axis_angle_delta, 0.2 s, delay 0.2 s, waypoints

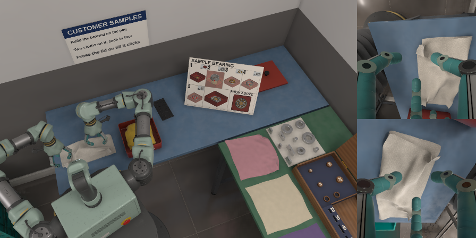R 434 -168 93, -15 3 -99, -86 50 14, 55, tips 0 -35 147, 31 18 147, -31 17 147. L 444 40 100, -15 2 -99, 97 19 -14, 55, tips 0 35 147, 31 -18 147, -31 -18 147. Base. Camera -461 -34 1560, 43 -32 -84, -59 -81 1

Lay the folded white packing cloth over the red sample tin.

right position: 4.1 2.8 -1.3; rotation: -0.03 -0.52 0.85 4.8; gripper: 5.3; thumb: 0.0 0.0 0.0; index: -0.1 0.0 0.0; middle: 0.1 0.0 0.0
left position: -0.5 0.5 0.0; rotation: 0.05 -0.25 0.97 15.9; gripper: 5.3; thumb: 0.0 -0.1 0.0; index: -0.1 0.1 0.0; middle: 0.1 0.1 0.0
base: 0.0 0.0 0.0
